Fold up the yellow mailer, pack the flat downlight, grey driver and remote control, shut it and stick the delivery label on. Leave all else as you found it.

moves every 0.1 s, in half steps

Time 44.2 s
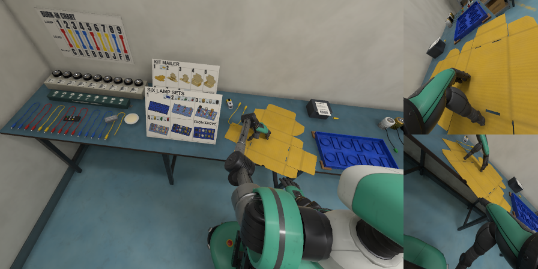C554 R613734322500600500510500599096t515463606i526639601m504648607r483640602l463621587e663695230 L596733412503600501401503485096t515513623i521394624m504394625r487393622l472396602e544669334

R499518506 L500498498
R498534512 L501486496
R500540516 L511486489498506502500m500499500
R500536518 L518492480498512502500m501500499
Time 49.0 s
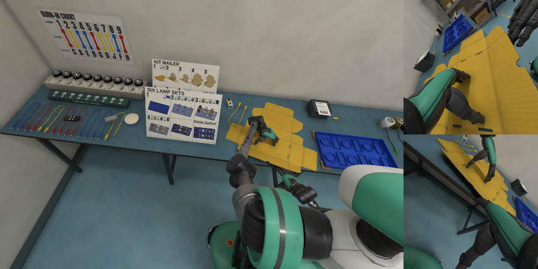C554 R613736338499600499510501600096t515463606i526639601m505648606r479641602l463621587e660700244 L605733403502600500400502502096t516510623i521394624m503389624r487393622l472396602e546672333

R503480506m499500501r504506493e516502516 Lm503507502
R503480506r507506493 Lm503509502
R503480506m500499501r510506493
R500486504r509506492 Lm502510502
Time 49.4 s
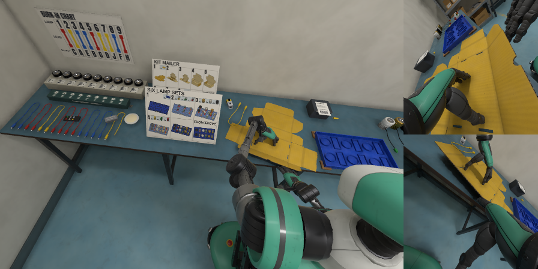C554 R614732338499600499510501599096t515463606i526639601m504648607r487642601l463621587e662700247 L605733403502600501400502502096t516510622i521394624m504390624r487393622l472396602e546672333

Rr506505493
Rr499505493 Lm502510503
Rr493505493 Lm501510503
Rr488503495 Lm501511503
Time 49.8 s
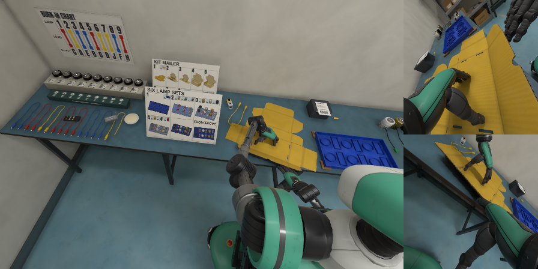C554 R614732338499600499510501600096t515463606i526639601m504648607r486642600l463621587e662700247 L605733403502600501400502503096t516510622i521394624m504392625r487393622l472396602e546672333

Rr485502496 Lm501511502
Rr486501498
Rr491500500
Rr500498503
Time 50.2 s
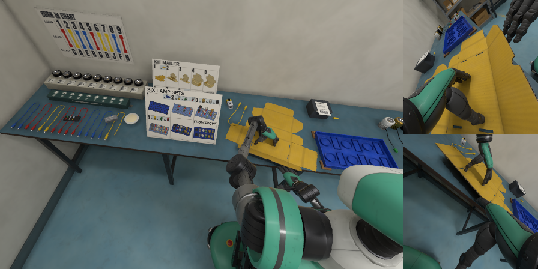C554 R614732338500600500509500600096t515463606i526639601m504648607r474638603l463621587e662700247 L605733403503600501400503503096t516509622i521394624m504393625r487393622l472396602e546672333

Rr510500502 Lm501511502
Rr514503499
Rm499502498r514506494 Lm501511501
Rm498503496r513508490
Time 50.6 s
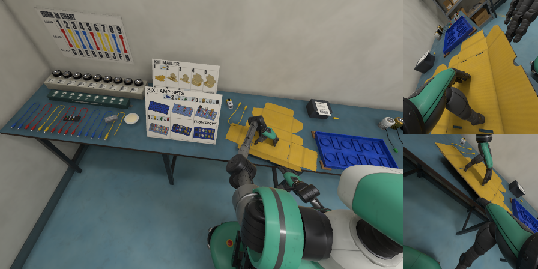C554 R614732338500600500510500600096t515463606i526639601m505647609r490639604l463621587e662700247 L605733403503600501400503503096t515510622i521394624m504394625r487393622l472396602e546672333

Rm497504495r506506493
Rm497505493r496506493 Lt500498501
Rm496505494r486505494
Rr485505494
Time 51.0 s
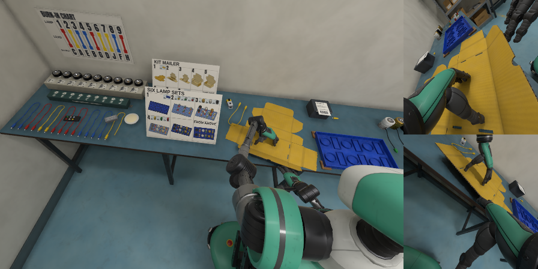C554 R614732338500600500510500600096t515463606i526639601m502649605r484642601l463621587e662700247 L605733403502600501400502503096t515509623i521394624m505396625r487393622l472396602e546672333

Rm498502499r485504493 Lm500507502
Rm501497504r487504493
Rm504494507r492504493 Lm500505502
Rm503497504r502506493 Lm500504502
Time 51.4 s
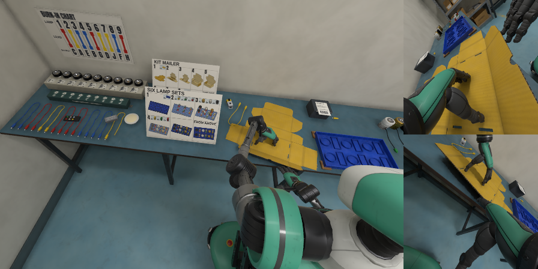C554 R614732338500600500510500600096t515463606i526639601m503647608r473642600l463621587e662700247 L605733403503600501400503503096t515508623i521394624m504397626r487393622l472396602e546672333

Rm501500500r512507493
Rm500502498r514507493 Lm500503501
Rr514506492 Lm500502501
Rr513505492
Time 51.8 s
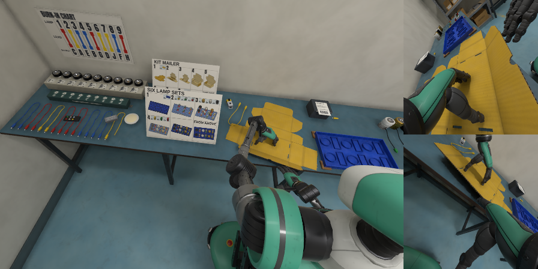C554 R614732338500600500510500599096t515463606i526639601m504648608r487644598l463621587e662700247 L605733403503600501400503503096t515508623i521394624m504397626r487393622l472396602e546672332

Rr507504493 L494514499m500501501
Rr498501497 Lm500500501
Rr488498502
Rr486495505 Lm500499501
